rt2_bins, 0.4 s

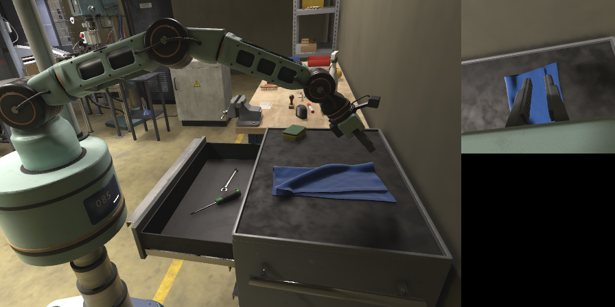R 913 150 1090, 64 3 -76, 4 -100 0, 20. Camera 734 -581 1452, -25 86 -46, 97 24 -8

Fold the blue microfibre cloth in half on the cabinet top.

0 128 128 98 128 128 128 192
